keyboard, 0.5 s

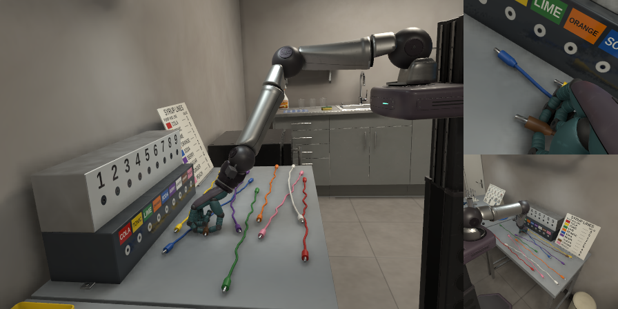R -102 419 897, -1 96 -29, -100 0 3, 5, tips 17 32 107, 18 59 109, 6 44 74, -10 40 66, -22 39 60. Base. Camera 416, -1 21 98, 100 7 0

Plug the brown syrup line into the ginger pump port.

> r24 x5 thumb 2 17 -10 index 3 -13 -11 middle 0 0 -6 ring 0 0 -6 little 1 -1 -6
